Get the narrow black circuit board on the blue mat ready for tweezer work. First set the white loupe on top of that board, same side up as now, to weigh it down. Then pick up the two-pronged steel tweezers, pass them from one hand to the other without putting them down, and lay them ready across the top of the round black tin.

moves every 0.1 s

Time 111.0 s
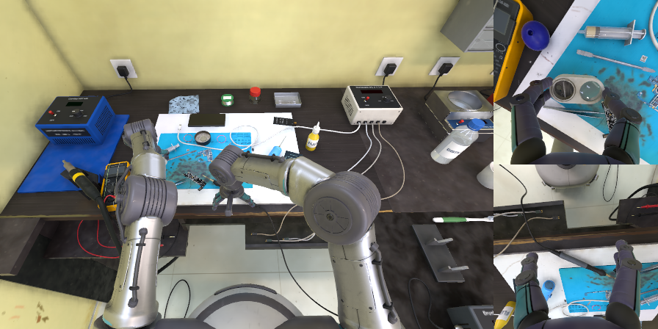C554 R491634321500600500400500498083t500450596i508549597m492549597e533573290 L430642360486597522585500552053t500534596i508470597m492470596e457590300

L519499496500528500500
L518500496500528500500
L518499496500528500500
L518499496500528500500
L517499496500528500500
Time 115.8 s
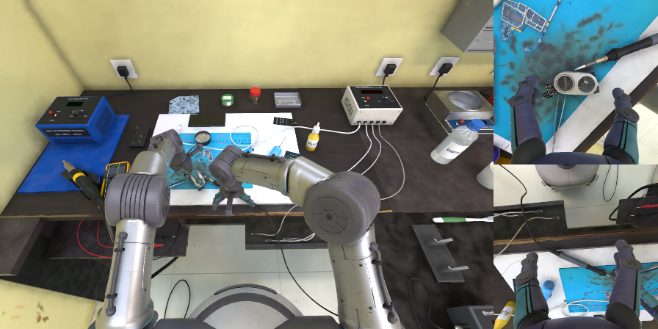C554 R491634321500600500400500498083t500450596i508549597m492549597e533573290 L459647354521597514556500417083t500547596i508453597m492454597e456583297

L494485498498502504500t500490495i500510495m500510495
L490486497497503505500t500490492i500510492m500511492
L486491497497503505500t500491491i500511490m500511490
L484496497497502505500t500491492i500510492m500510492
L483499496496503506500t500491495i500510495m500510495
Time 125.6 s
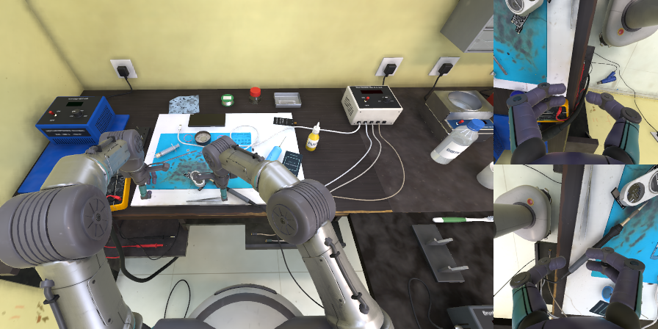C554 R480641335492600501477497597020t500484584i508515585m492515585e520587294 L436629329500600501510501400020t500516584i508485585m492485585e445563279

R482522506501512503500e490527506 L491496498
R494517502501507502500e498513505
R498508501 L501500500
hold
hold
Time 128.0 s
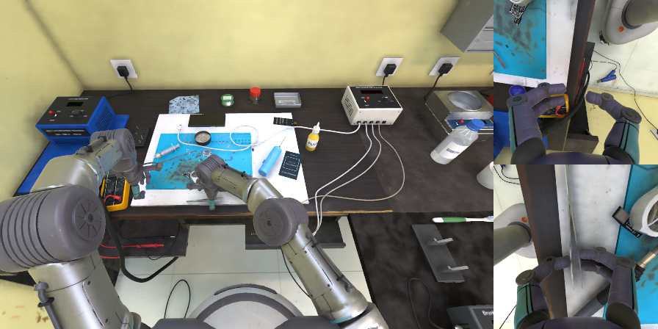C554 R473659337489599503491496600008t500489584i508508585m492509585e516605298 L434628329500600501510501401020t500516584i508485585m492485585e444563278

Rt500503500i500495500m500495500
Rt500498500i500499499m500495500
Rm500495500
Rt500501499i500498499m500499500
Rt500506497i500495498m500498499
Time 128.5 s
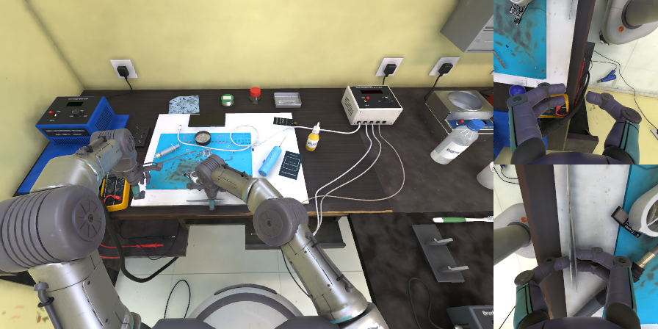C554 R473659337489599503491496600005t500489584i508506585m492505584e516605298 L434628329500600501510501401020t500516584i508485585m492485585e444563278

Rt500510495i500492496m500496498
Rm500495497
Ri500493496m500494498
R500500499t500507496i500492496
R499496499
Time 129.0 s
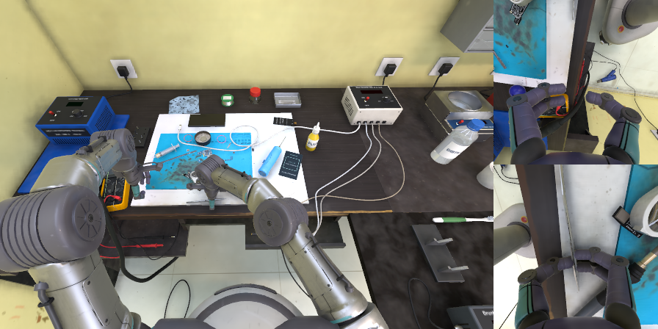C554 R473659337489599503491496600000t500492583i508504585m492504583e516605298 L434628329500600501510501401020t500516584i508485585m492485585e444563278

R499490499t500508495i500492495
R498484499
R496480499e498498500
R495481500e497502499
R497485500e499503500
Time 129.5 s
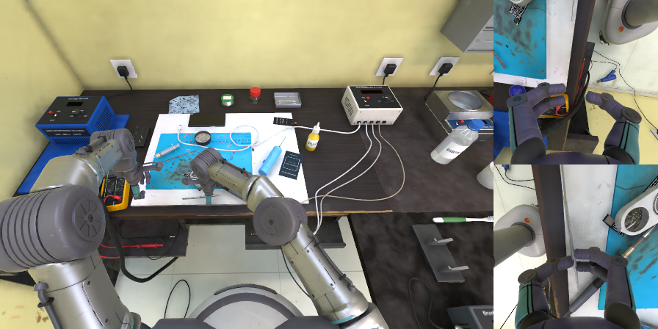C554 R471651336489599502491497600000t500492583i508504585m492504584e516603297 L434628329500600501510501401020t500516584i508485585m492485585e444563278

R498492500
hold
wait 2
Ri500491494m500494497 Lt500501501i500499501m500499501
Lt500508508i500492508m500492508
Lt500520512i500479512m500479512
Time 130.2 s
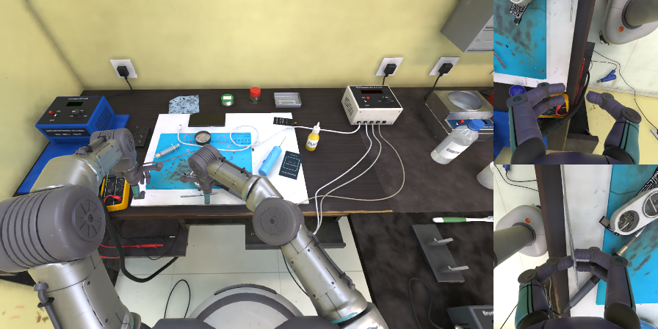C554 R471649336489599502491497600000t500492583i508503585m492504584e515604297 L434628329500600501510501401024t500518587i508483587m492483587e444563278

Lt500528510i500471510m500471510
Lt500523505i500474504m500474504
Lt500514501
Lt500508499
hold
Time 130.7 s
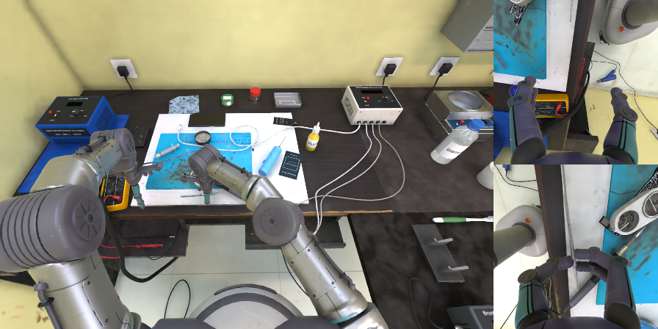C554 R471649336489599502491497600000t500492583i508503585m492503584e515604297 L434628329500600501510501401083t500548597i508451596m492451597e444563278

hold
R500490501501499502500 L503494503504504493500t500497500i500505500m500504500
R501481504503497505500 L506489506509509486500t500493500i500508500m500507500
R502479505507494512500 L508487506513512482500t500490500i500510500m500510500
R502480504510491518500 L509488506514513480500t500489500i500510500m500510500
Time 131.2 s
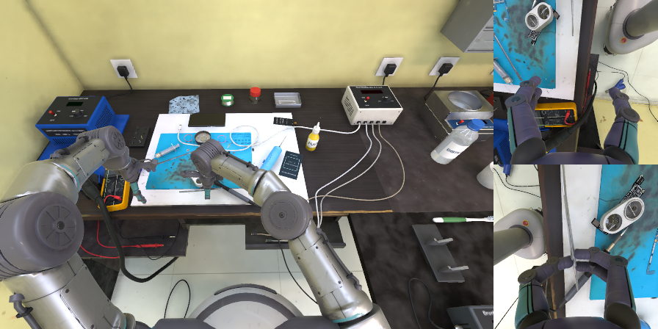C554 R471644338481598507487490599000t500492583i508503585m492503584e522598299 L436624331517598511500511401074t500543596i508458597m492458597e436563274

R502481503512489521500 L509489505514513479500t500491500i500511500m500511500
R502484503512488522500 L508490505514514479500t500493500i500512500m500511500
R502485503512488523500e542501507 L508491505514514479500t500495500i500512500m500511500
R503486504512488522500 L508493505514513479500t500495500i500512500m500511500
R502487505513488522500 L509493504514513479500t500494500i500512500m500512500
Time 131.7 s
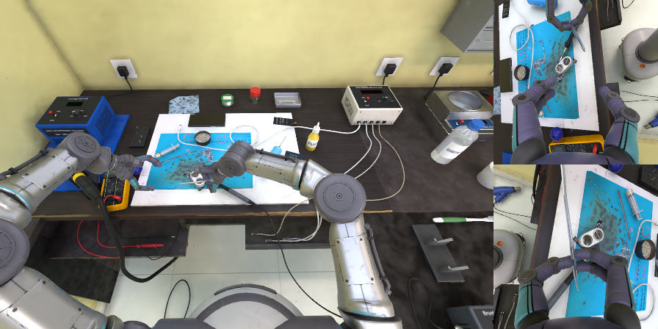C554 R471634340441579518476461589000t500492583i508503585m492503584e543595303 L441619334557578525486539409047t500532597i508475597m492473597e418571270

R501488505513488522500 L510494504514513479500t500493500i500507500m500511500
R502488505512488522500t500508496i500491493 L510495504514514479500t500492500i500505500m500505500
R502488506512488522500 L511496504515514479500t500492500i500504500m500505500
R501488507512488522500 L512496503514513479500t500491500
R501489509512489522500 L512496503514513479500t500494500
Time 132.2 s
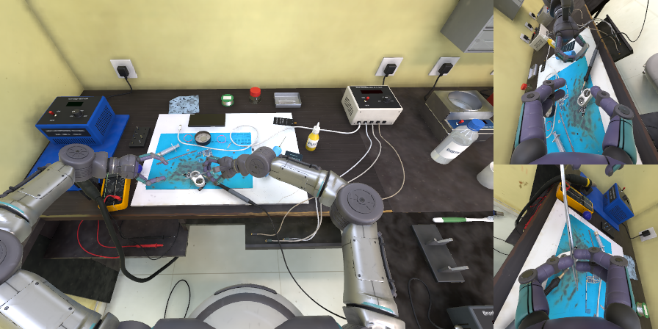C554 R471627343412544516480433572000t500492584i508503585m492503585e555609305 L448616336587543523486567427026t500521597i508484597m492484597e407585272

R502489511513489522500 L514497503514513479500t500497499m500502499
R503489513513488522500 L516499503514513479500t500497500m500500499
R502491515512489521500 L519499503513513480500t500498500
R502494515510491518500 L521499503512511483500t500498500m500499500
R501497509507494511500 L521500501507507490500
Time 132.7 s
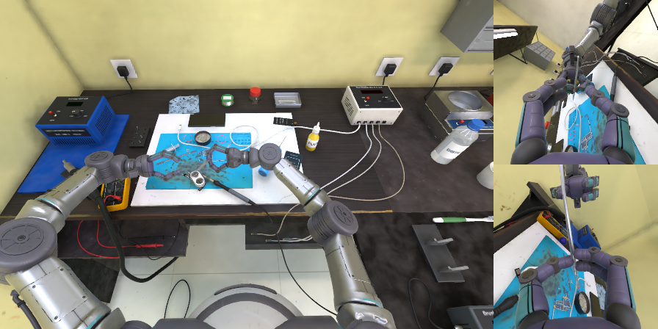C554 R472622350400505503497416554000t500492584i508503585m492503585e547626304 L457614337600504507500586448021t500516596i508485597m492485596e409597281

R500499503503498504500 L519500500
R500499500 L511500500
L504500500
hold
hold
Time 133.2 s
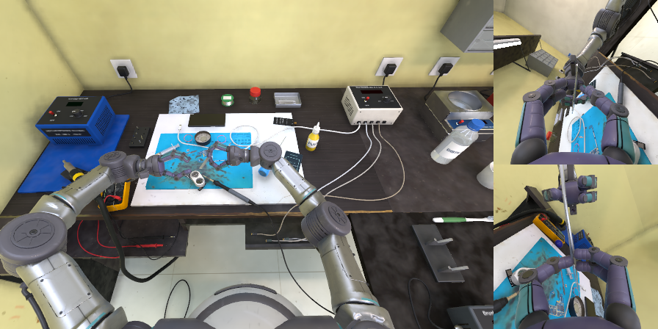C554 R472622351400502501499414551000t500492584i508503585m492503585e545627304 L462614338600501504501587450020t500516596i508485597m492484596e410597283

L506499500501500500500
L512499500
L516499500
L516499500
L514500500
